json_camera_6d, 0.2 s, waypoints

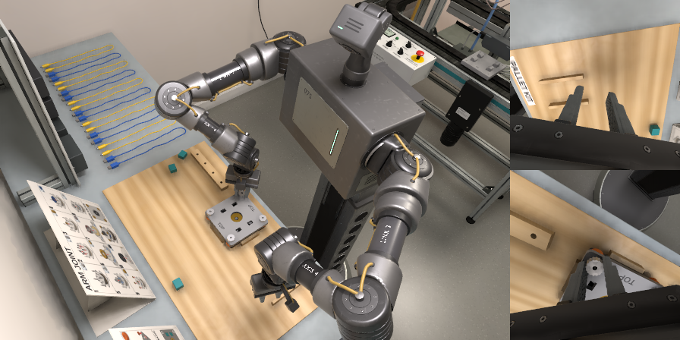R -46 81 1436, -7 62 78, 98 19 -7, 25. L 41 347 1125, -6 61 79, -96 18 -22, 35. Base. Camera 1250, 7 -62 -79
{"right": {"position": [-0.046, 0.081, 1.436], "rotation": [0.194, -0.763, 0.616, 0.979, 0.193, -0.068], "gripper": 0.025}, "left": {"position": [0.041, 0.347, 1.125], "rotation": [0.274, 0.769, -0.577, -0.959, 0.179, -0.218], "gripper": 0.035}, "base": [0.000, 0.000, 0.000]}

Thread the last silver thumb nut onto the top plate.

{"right": {"position": [-0.046, 0.081, 1.437], "rotation": [0.114, -0.776, 0.620, 0.991, 0.130, -0.019], "gripper": 0.036}, "left": {"position": [0.040, 0.347, 1.125], "rotation": [0.274, 0.769, -0.578, -0.959, 0.179, -0.218], "gripper": 0.035}, "base": [0.000, 0.000, 0.001]}
